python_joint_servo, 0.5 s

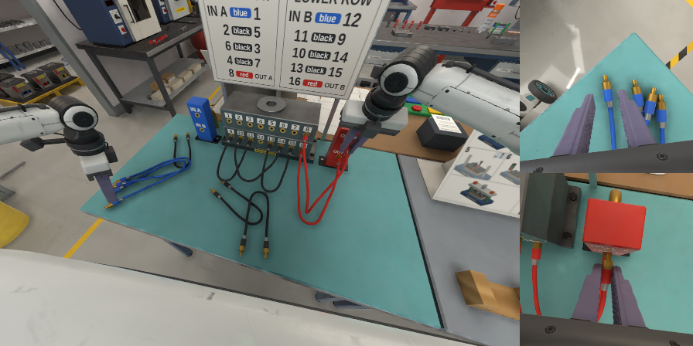R joints 84 36 -79 91 71 -88 60, 577 -186 992, 29 -3 -96, -11 -99 0, 15. L joints 105 79 -122 99 84 -90 160, 340 520 904, -24 20 -95, 64 77 -1, 34. Torso joints 404. Base. Head 10 52. Camera 144 13 1366, 61 11 -79, 17 -98 0
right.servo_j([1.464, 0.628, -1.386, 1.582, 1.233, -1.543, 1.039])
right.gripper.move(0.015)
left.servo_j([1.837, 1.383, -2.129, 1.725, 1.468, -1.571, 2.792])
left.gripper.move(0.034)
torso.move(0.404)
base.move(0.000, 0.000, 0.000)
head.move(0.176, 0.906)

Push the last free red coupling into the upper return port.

right.servo_j([1.468, 0.615, -1.387, 1.557, 1.230, -1.544, 1.026])
right.gripper.move(0.000)
head.move(0.175, 0.905)
